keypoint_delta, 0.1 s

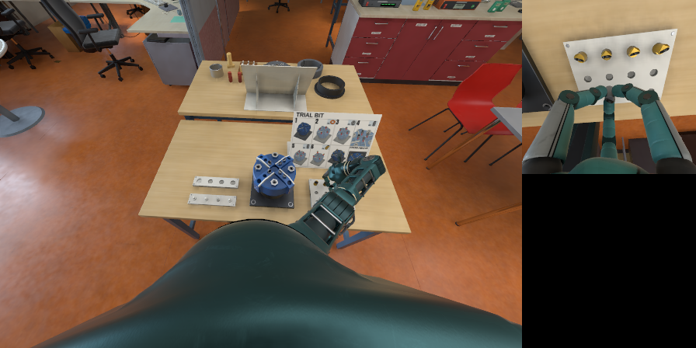R 332 730 385, 0 100 0, 77 0 -64, 11, tips 0 -12 152, 12 7 152, -12 7 152. Camera 823, 0 85 53, 100 0 0

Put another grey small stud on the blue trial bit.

R500478500508500493492500507t500510495i486492492m514492493
